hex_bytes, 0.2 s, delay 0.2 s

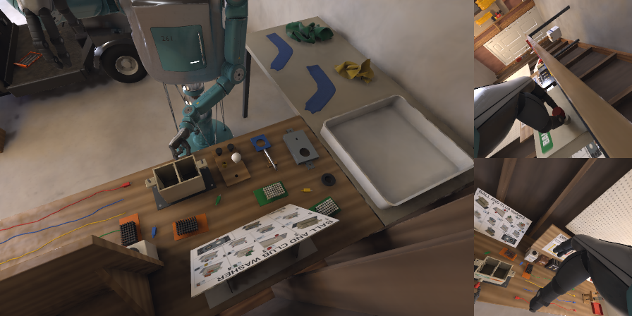R -348 275 443, 0 100 0, 10 0 -99, 96, tips 15 -12 123, 21 106 124, 4 106 125. L -228 824 483, 40 17 -90, 91 0 41, 8, tips 15 -30 124, 15 -62 125, 7 -45 63. Base. Camera 863, 0 86 51, 100 0 0

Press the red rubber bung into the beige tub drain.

8008008008008008000008008008008008008008008008007F77FE82B800800800FFF800800800800800800800800800800800800
